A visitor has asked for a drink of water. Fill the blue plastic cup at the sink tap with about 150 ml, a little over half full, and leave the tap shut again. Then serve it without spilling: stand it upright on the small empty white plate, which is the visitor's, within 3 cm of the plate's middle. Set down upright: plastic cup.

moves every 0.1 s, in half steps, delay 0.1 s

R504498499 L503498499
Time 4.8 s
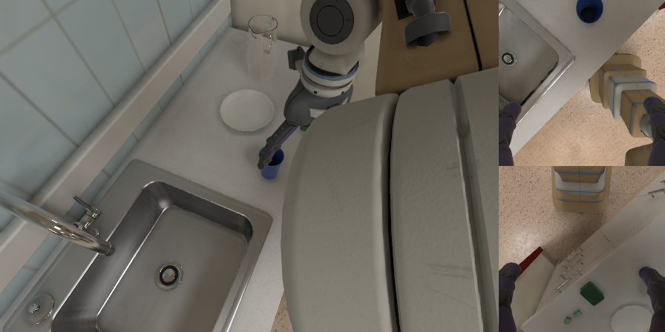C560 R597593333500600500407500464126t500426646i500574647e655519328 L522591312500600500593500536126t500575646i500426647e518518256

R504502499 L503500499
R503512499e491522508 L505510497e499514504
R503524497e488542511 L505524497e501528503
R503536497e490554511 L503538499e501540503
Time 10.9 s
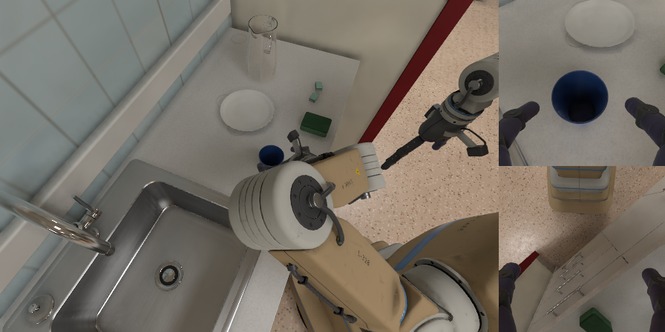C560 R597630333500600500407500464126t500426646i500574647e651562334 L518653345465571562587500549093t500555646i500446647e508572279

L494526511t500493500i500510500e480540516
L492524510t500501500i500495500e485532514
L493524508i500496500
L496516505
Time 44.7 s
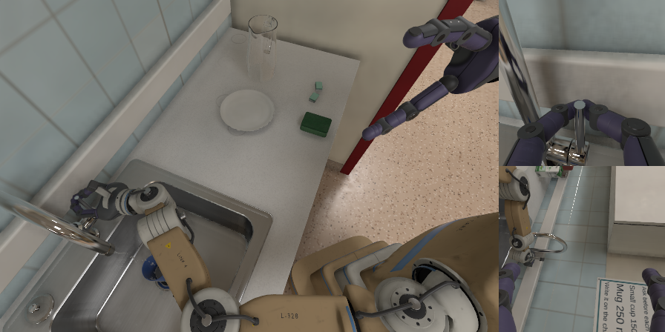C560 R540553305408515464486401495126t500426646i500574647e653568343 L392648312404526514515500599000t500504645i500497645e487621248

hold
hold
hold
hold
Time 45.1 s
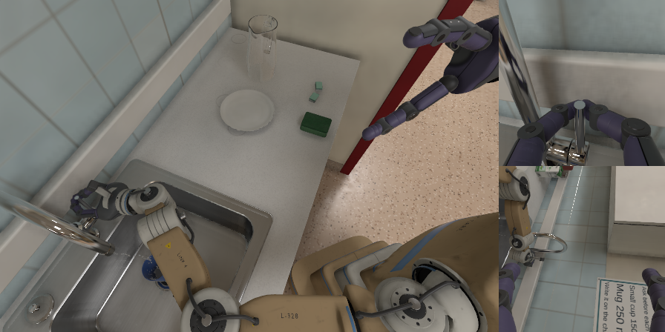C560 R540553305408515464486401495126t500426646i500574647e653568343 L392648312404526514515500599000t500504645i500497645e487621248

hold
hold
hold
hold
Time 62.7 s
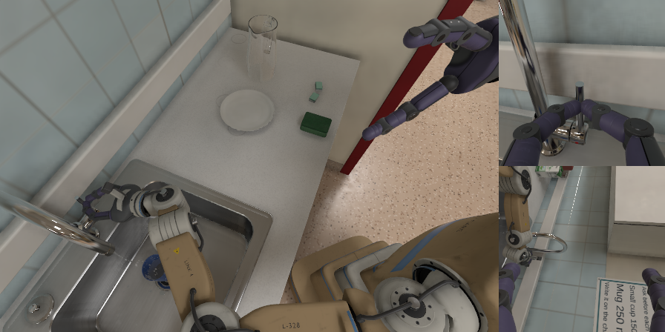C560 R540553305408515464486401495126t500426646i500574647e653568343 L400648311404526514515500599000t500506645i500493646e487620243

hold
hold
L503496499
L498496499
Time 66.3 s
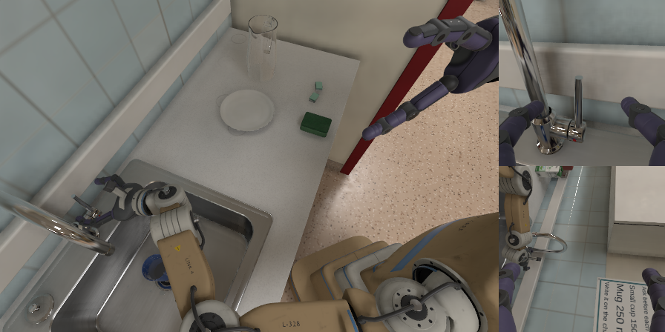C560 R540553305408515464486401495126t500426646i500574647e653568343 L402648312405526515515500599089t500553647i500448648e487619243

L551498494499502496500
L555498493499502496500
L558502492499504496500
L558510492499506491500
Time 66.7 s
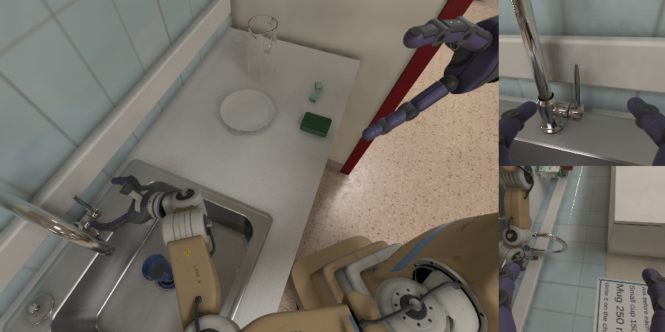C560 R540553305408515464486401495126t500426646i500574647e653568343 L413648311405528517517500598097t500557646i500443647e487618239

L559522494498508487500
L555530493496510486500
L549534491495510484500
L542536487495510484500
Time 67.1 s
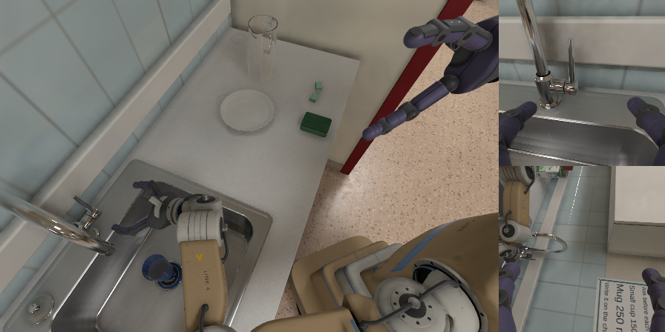C560 R540553305408515464486401495126t500426646i500574647e653568343 L424653309409535522523500597097t500557646i500443647e488617235

L534536480495508484500
L526536473497508484500
L519536468496508486500
L518538464496510486500
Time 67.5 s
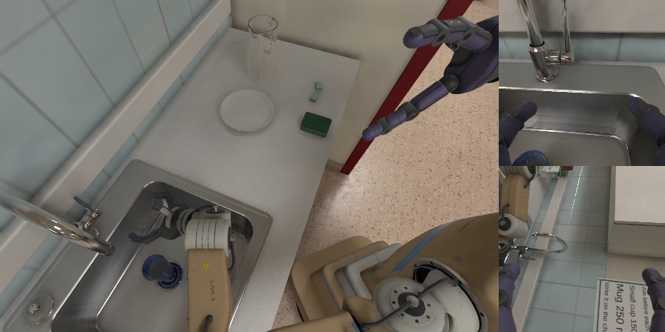C560 R540553305408515464486401495126t500426646i500574647e653568343 L431661306415545527530500595097t500557646i500443647e489615231

L519538462496508486500
L520542460494508485500
L519540462496508488500
L519540462495508490500
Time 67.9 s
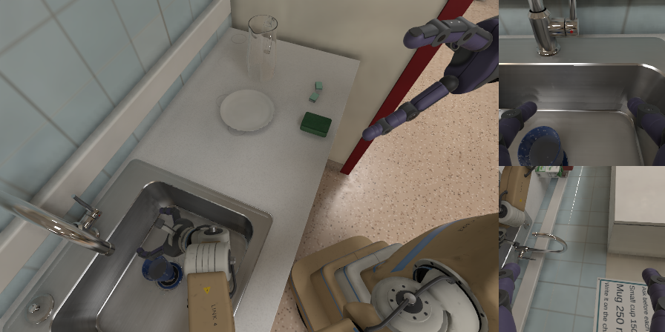C560 R540553305408515464486401495126t500426646i500574647e653568343 L435671298422554530535500594097t500557646i500443647e491612222

L517538463497508491500
L514536465497508491500
L509536467498506493500
L503536465498504493500
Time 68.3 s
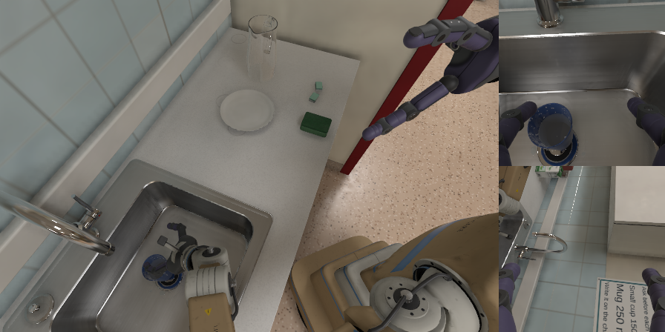C560 R540553305408515464486401495126t500426646i500574647e653568343 L438680290427561532541500591097t500557646i500443647e494609217

L497532465497504495500
L493528464499504496500
L492526468499504497500
L492520472499504497500
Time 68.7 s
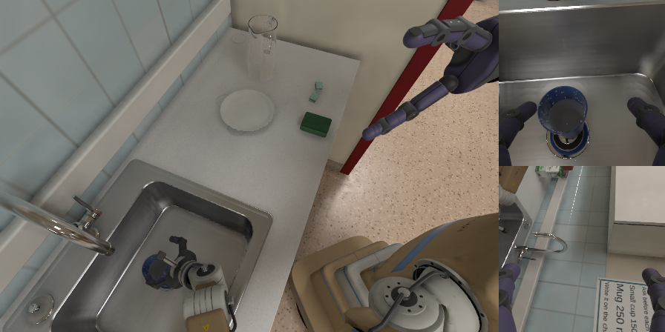C560 R540553305408515464486401495126t500426646i500574647e653568343 L437688283431564533543500590097t500557646i500443647e495607215

L495516477
L496510482
L498506487
hold
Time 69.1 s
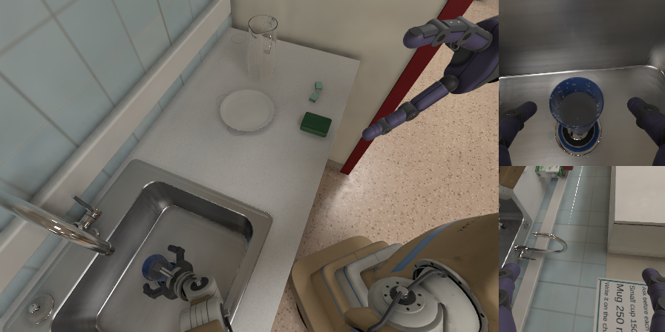C560 R540553305408515464486401495126t500426646i500574647e653568343 L435692278432565534545500589097t500557646i500443647e496606214

hold
L503496499
hold
hold
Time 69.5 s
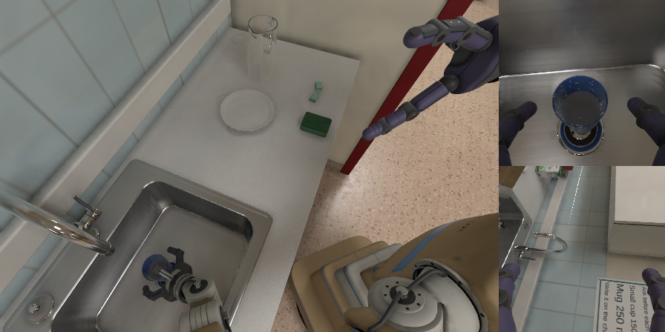C560 R540553305408515464486401495126t500426646i500574647e653568343 L435693278432565534545500589097t500557646i500443647e496606214

hold
L500500500t500496500i500504500
L497504501t500493500i500509500
L497510503t500497500i500503500
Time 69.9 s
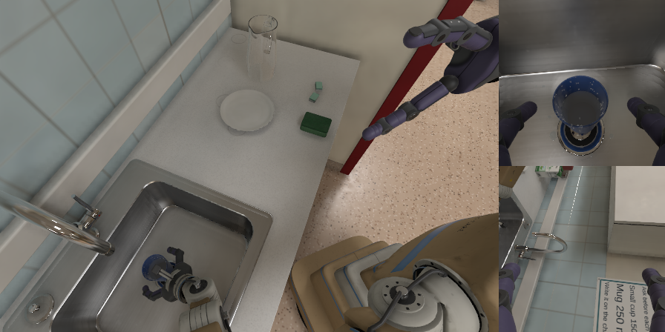C560 R540553305408515464486401495126t500426646i500574647e653568343 L435693278432565534545500589096t500556646i500444647e496607214

L495516503t500493500i500510500
L493518502t500501500i500498500
L492520504498500499500
L495520503
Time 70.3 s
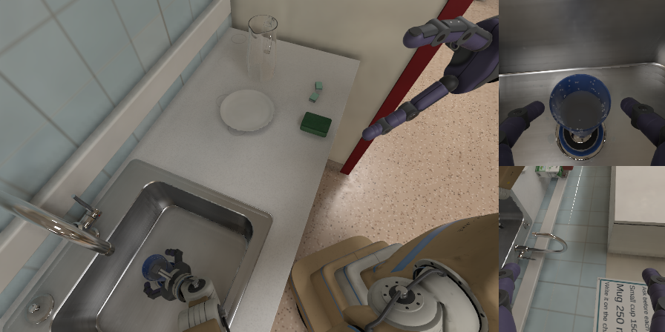C560 R540553305408515464486401495126t500426646i500574647e653568343 L433698279432565534545500589084t500551646i500451647e494610217

L495520503
L495518503
L494516504
L495512503
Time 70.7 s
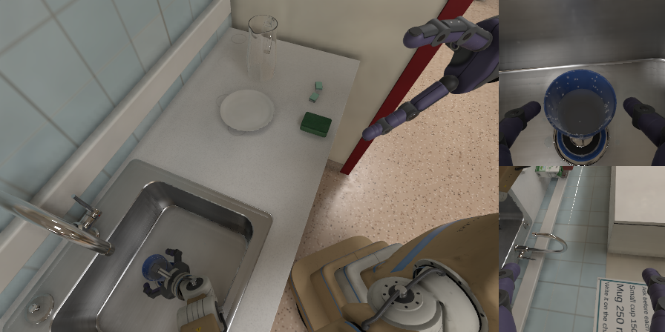C560 R540553305408515464486401495126t500426646i500574647e653568343 L431702279433566533545500589089t500553646i500448647e493612220

L497506501
L500500500
hold
hold
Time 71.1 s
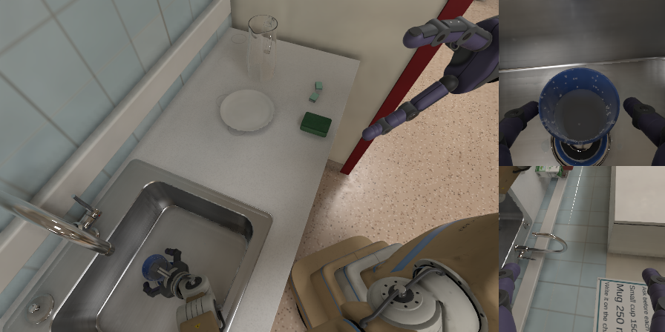C560 R540553305408515464486401495126t500426646i500574647e653568343 L430705280433566533545500589089t500553646i500447647e492614221

L506498496t500494500i500504500
L508498494
Li500504500
Li500505500
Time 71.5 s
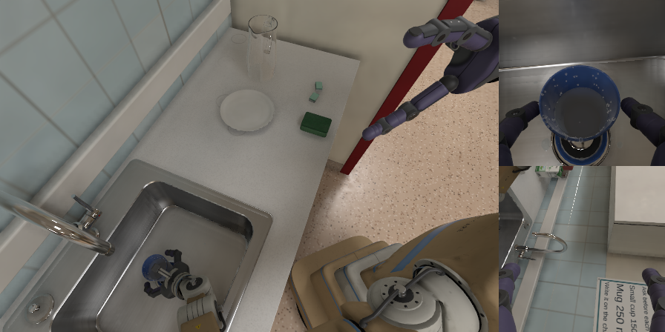C560 R540553305408515464486401495126t500426646i500574647e653568343 L431705279433566533545500589082t500549646i500450647e492614221

Li500505500
Lt500504500i500505500
Li500505500
Li500505500
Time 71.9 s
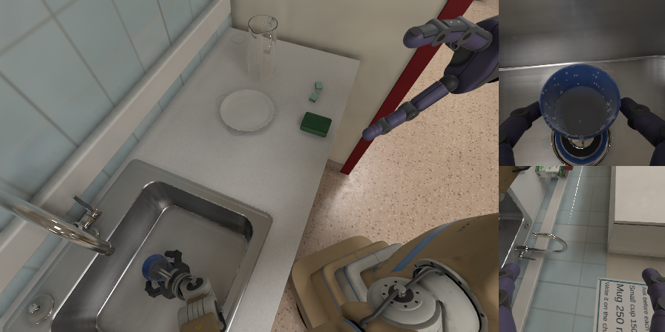C560 R540553305408515464486401495126t500426646i500574647e653568343 L431705279433566533545501589076t500548646i500455647e492614221

Li500505500
Lt500497500i500502500
Lt500492500i500508499
Lt500487499i500515498
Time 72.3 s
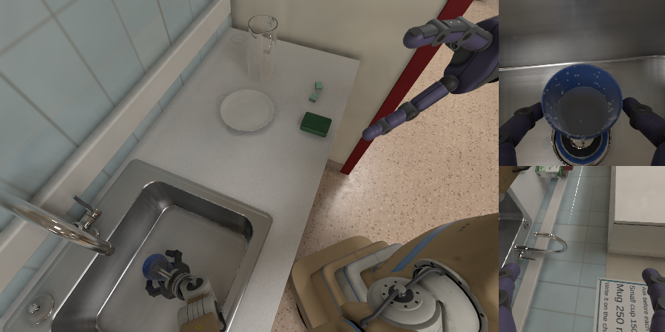C560 R540553305408515464486401495126t500426646i500574647e653568343 L431705279433566533545501589075t500550646i500459647e492614221

Lt500486499i500519497
hold
Lt500484498i500521496
hold
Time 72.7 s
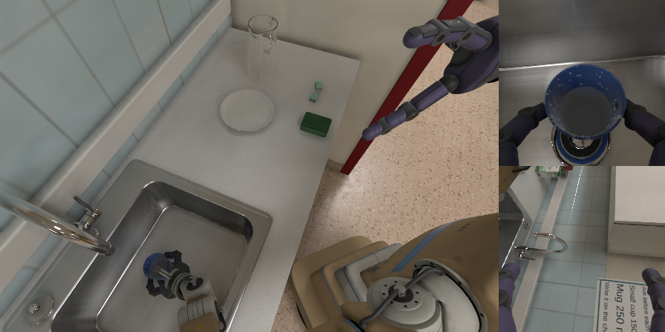C560 R540553305408515464486401495126t500426646i500574647e653568343 L431705279433566533545501589064t500544646i500463646e492614221

hold
L503496499
hold
hold
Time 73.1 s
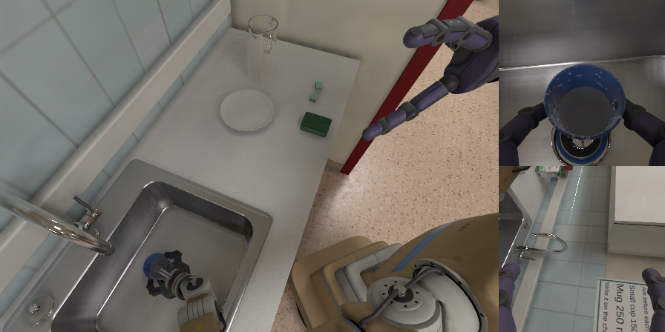C560 R540553305408515464486401495126t500426646i500574647e653568343 L431705279433566533545500589063t500543646i500463646e492614221

hold
L501496498
hold
hold
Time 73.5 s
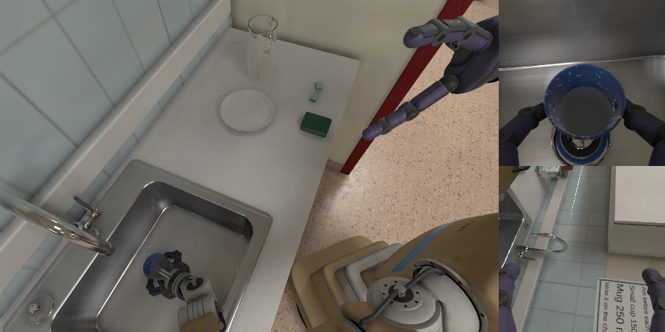C560 R540553305408515464486401495126t500426646i500574647e653568343 L431705279433566533545501589063t500543646i500463646e492614221

hold
L504494499
L504490499
L502484501
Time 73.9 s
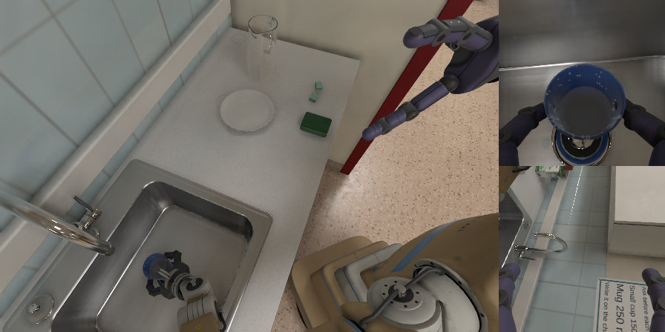C560 R540553305408515464486401495126t500426646i500574647e653568343 L431705279433566533545501589063t500543646i500463646e492614221

L502478501
L503470503
L505462504502500501500
L506458506
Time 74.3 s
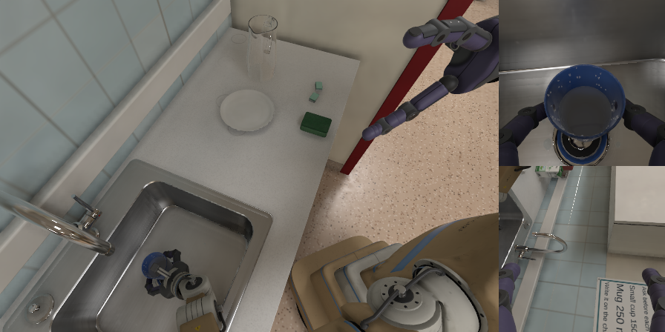C560 R540553305408515464486401495126t500426646i500574647e653568343 L431701280433566533545501589063t500543646i500463646e493612220

L509456510
L515456513
L519456519500502500500
L520456523
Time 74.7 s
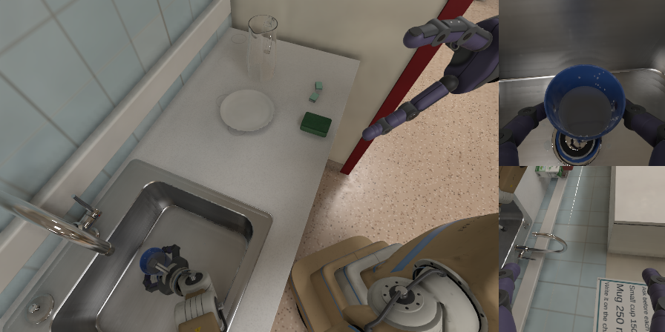C560 R540553305408515464486401495126t500426646i500574647e653568343 L432693282433566534545500589063t500543646i500463646e494608217

L521456526500502500500
L522456529500502500500
L526458530500504500500
L525458532
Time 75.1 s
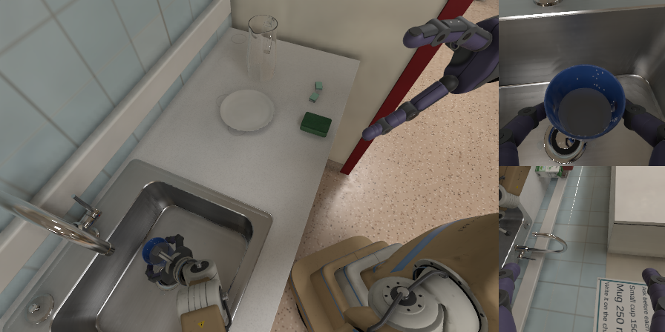C560 R540553305408515464486401495126t500426646i500574647e653568343 L436685287433566535546500589063t500543646i500463646e495607216

L523456531500502500500
L522458529500504500500
L522458529
L522458529500504500500
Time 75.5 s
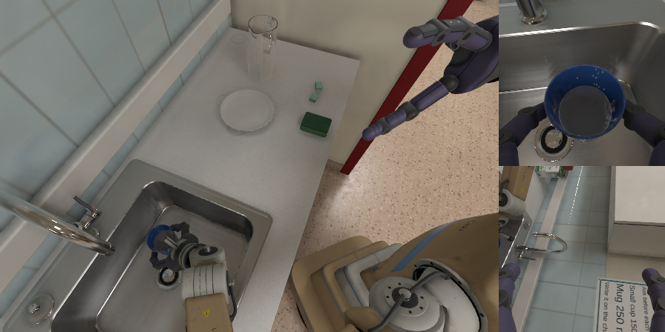C560 R540553305408515464486401495126t500426646i500574647e653568343 L441677294434566536549500587063t500543646i500463646e494607216

L520458530500504500500
L520458530500504500500
L521458532500504500500
L521460532500506500500
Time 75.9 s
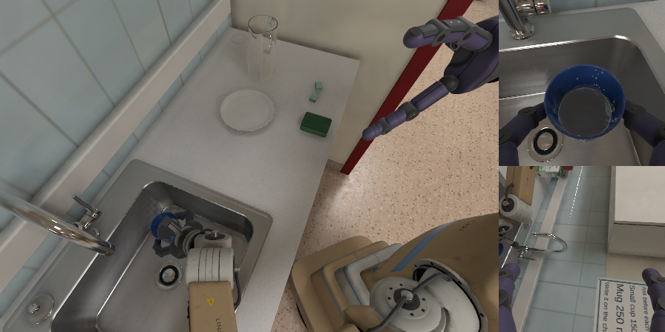C560 R540553305408515464486401495126t500426646i500574647e653568343 L445669300435566538551500586063t500543646i500463646e493608219

L521460532500506500500
L520462530500506500500
L518464527
L515468524500504500500
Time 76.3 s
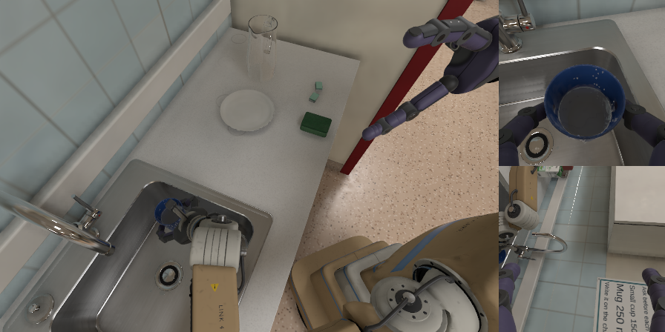C560 R540553305408515464486401495126t500426646i500574647e653568343 L449661307437566541555500584063t500543646i500463646e491611224

L513472523500504500500
L511478518500504500500
L510482514
L508486509501502503500
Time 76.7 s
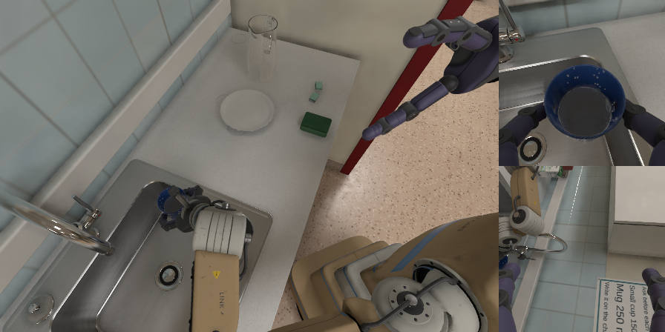C560 R540553305408515464486401495126t500426646i500574647e653568343 L451656312439566543557500582063t500543646i500463646e489613230

L507490504
hold
L504494499
hold
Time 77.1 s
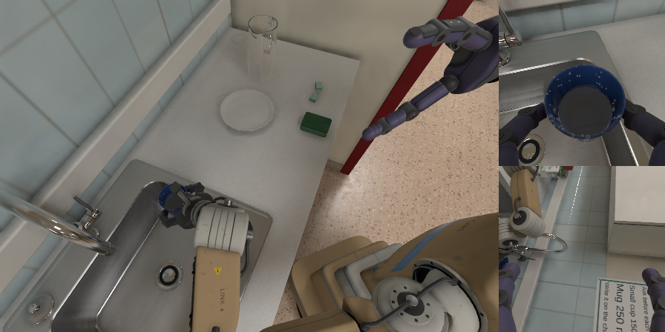C560 R540553305408515464486401495126t500426646i500574647e653568343 L452655313438565544558500581063t500543646i500463646e489613231

hold
L506494500
L508492503500502500500
L509490510
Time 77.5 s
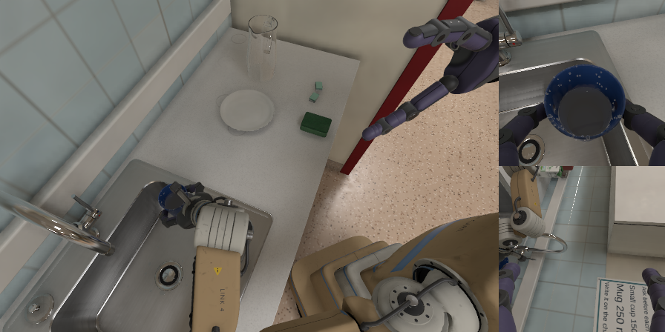C560 R540553305408515464486401495126t500426646i500574647e653568343 L452655314438565544558500581063t500543646i500463646e488613231

L512488515500502500500
L516486522500504500500
L518484527500506500500
Re495500496 L520482534500508500500e494492530
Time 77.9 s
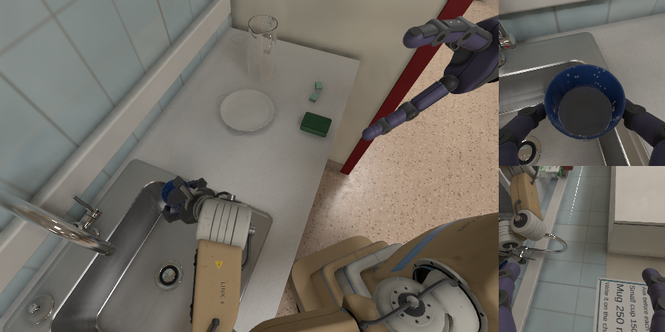C560 R540553305408515464486401495126t500426646i500574647e653568343 L454653317440566545560500580063t500543646i500463646e488615235

Re497500497 L523480539500508500500e496482530
L525478544500510500500e496480537
L530480550500510500500e498484544
L532482555500512500500e498486544
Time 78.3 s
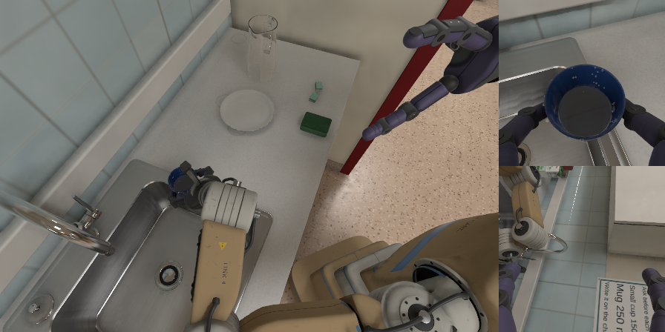C560 R540553305408515464486401495126t500426646i500574647e653567343 L459650327443566549566500575063t500543646i500463646e486611244

L534484556500512500500e500486544
L534486556502512501500e501480542
L532488555502512501500e503476535
L532488555502512501500e504476537
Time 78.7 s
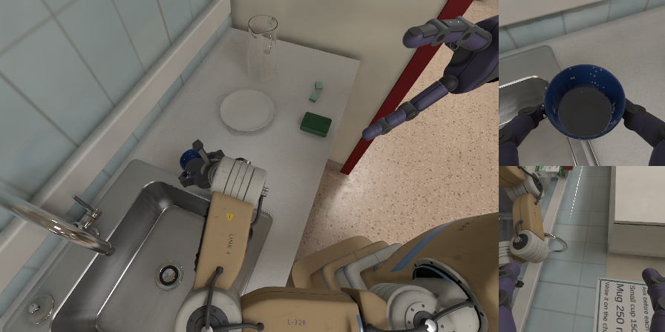C560 R540553305408515464486401495126t500426646i500574647e653568343 L464648338447566553571500570063t500543646i500463646e486608251

L533488558500514500500e506480540
L531490557500514500500e506486544
L531492559500512500500e508488545
L531494559502512501500
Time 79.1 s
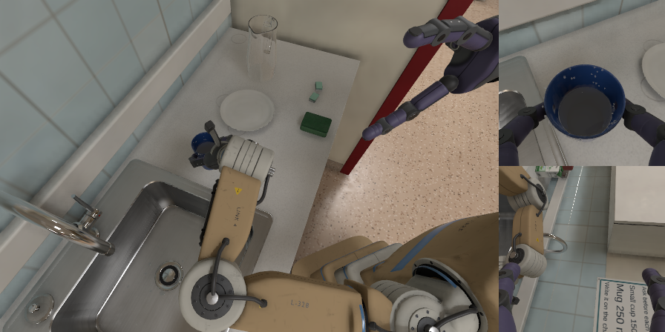C560 R540553305408515464486401495126t500426646i500574647e653568343 L471647350452566558577500563063t500543646i500463646e488604260

L531492559502512501500
L531492557502510501500
L533494560502510501500
L534496562502510501500
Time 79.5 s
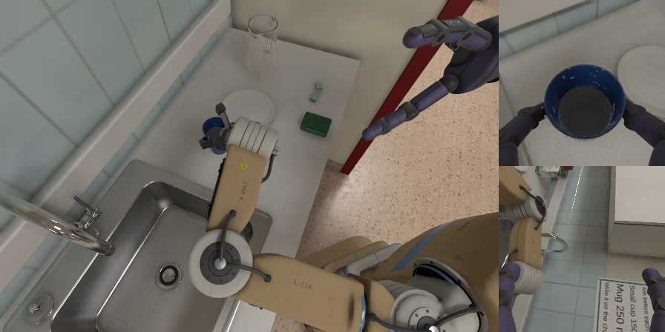C560 R540553305408515464486401495126t500426646i500574647e653567343 L477646363457566562582500557063t500543646i500463646e490602270

L533496560500510500500
L532496561500508500500
L532496561502508501500
L530494561502510501500
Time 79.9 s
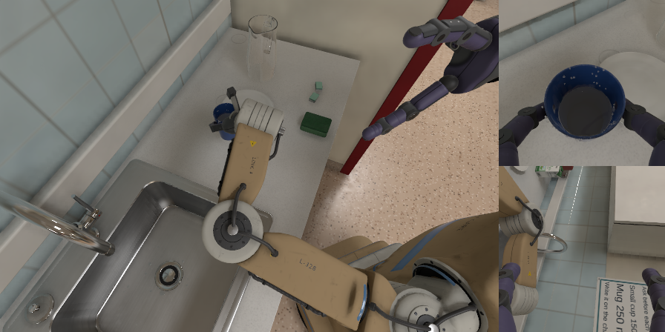C560 R540553305408515464486401495126t500426646i500574647e653567343 L483647377461566564586500551063t500543646i500463646e494601281

L528494560502510501500
L529496558502510501500
L528502556502510501500
L528506554500510500500
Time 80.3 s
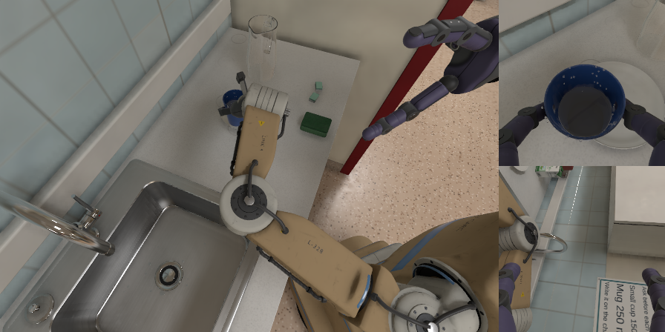C560 R540553305408515464486401495126t500426646i500574647e653567343 L489647390466566567589500545063t500543646i500463646e500601291

L527510551500512500500
L525514546502510501500
L522514541502508501500
L518514534
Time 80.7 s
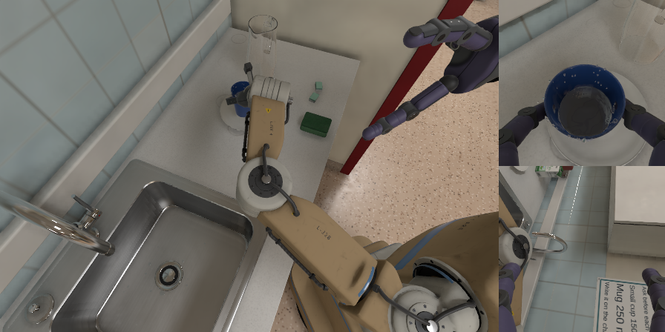C560 R540553305408515464486401495126t500426646i500574647e653567343 L495650403472566570593500538063t500543646i500463646e508603301

L514514526
L513512517
L511508512
L506506506
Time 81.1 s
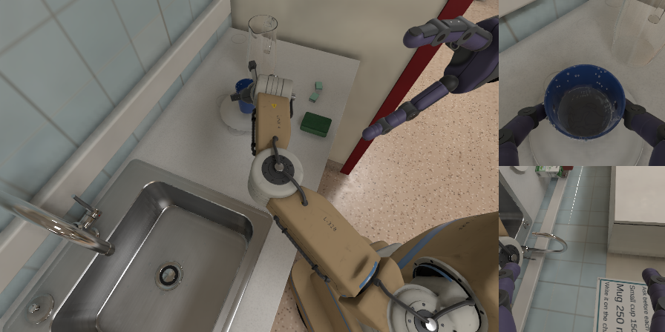C560 R540553305408515464486401495126t500426646i500574647e653567343 L497653408473566570593500536063t500543646i500463646e512605304

L504502501
hold
hold
hold
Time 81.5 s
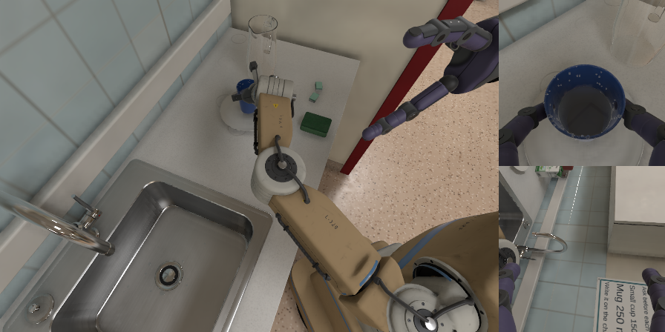C560 R540553305408515464486401495126t500426646i500574647e653567343 L498655410473566570593500537063t500543646i500463646e513606305

hold
hold
hold
L504496495
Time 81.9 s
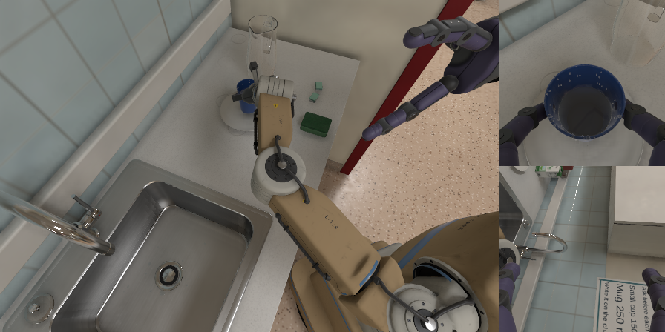C560 R540553305408515464486401495126t500426646i500574647e653567343 L498655410473566570593500536063t500543646i500463646e513606305

hold
hold
hold
L503498499
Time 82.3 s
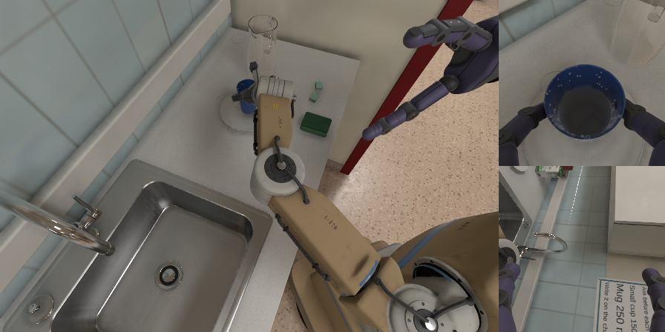C560 R540553305408515464486401495126t500426646i500574647e653567343 L498655409473566570593500537063t500543646i500463646e513606305

L503500499
L502504501
L502504501
L502504501
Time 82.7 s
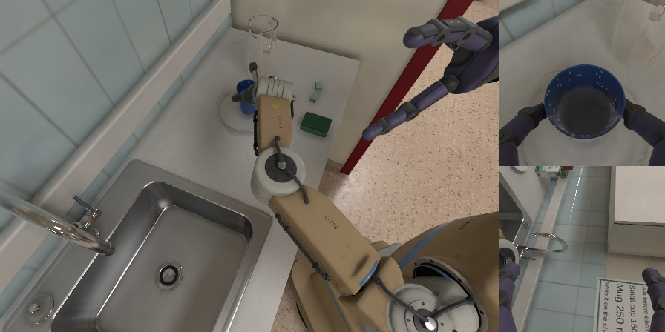C560 R540553305408515464486401495126t500426646i500574647e653567343 L497656410473566570593500536063t500543646i500463646e513607306

L503504499
L503506499
L503504497
L503504497
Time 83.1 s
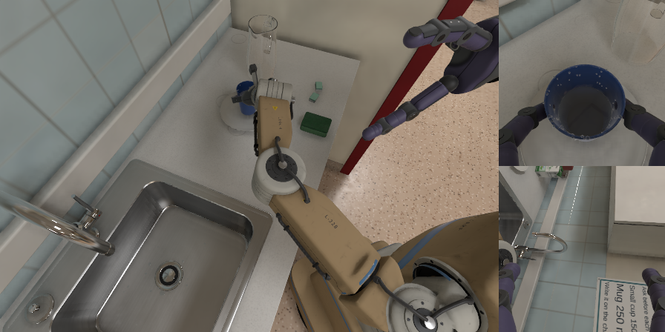C560 R540553305408515464486401495126t500426646i500574647e653567343 L497658410473566570593500536063t500543646i500463646e513608306

L501502496
L501500496
L503498497
L505500497
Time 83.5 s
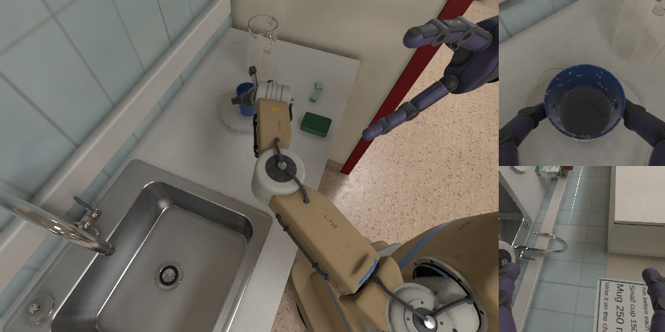C560 R540553305408515464486401495126t500426646i500574647e653567343 L497659410473566570593500537063t500543646i500463646e513608306

hold
L503498497
L503498497
hold
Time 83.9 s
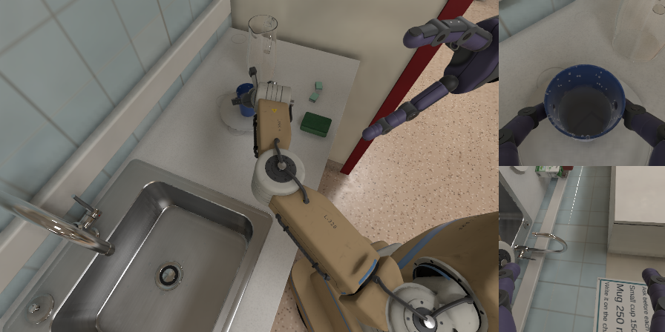C560 R540553305408515464486401495126t500426646i500574647e653567343 L497660410473566570593500537063t500543646i500463646e513609306

L503498497
L503498497
L503500497
hold
